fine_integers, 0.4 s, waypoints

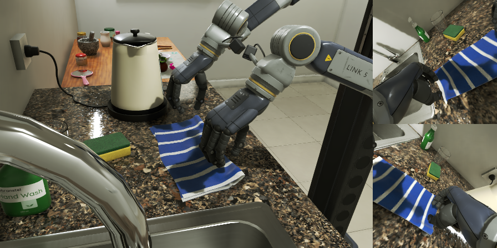R 554 113 76, -6 0 -100, 100 7 -6, 28, tips 15 25 124, 21 68 125, 4 69 125, -12 69 122, -28 70 109. L 537 333 76, -6 0 -100, -100 -7 6, 29, tips 15 -25 124, 21 -69 125, 4 -69 125, -12 -69 122, -28 -71 109. Camera 745 806 413, -23 -85 -48, -97 24 3
55413,11324,7583,-21156,-22618,649,2814,1543,2549,12406,2073,6843,12544,412,6883,12499,-1235,6881,12170,-2800,7026,10912,53745,33336,7599,22641,-21151,-595,2880,1487,-2496,12406,2073,-6853,12505,415,-6899,12541,-1224,-6917,12206,-2753,-7113,10920

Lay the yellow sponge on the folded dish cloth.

55848,11422,7983,-21143,-22623,646,2860,1537,2562,12406,2073,6836,12546,415,6902,12506,-1241,6829,12162,-2795,7044,10913,54181,33433,7799,22640,-21145,-582,2884,1477,-2509,12405,2096,-6929,12474,454,-6923,12517,-1221,-6924,12203,-2721,-7035,10904
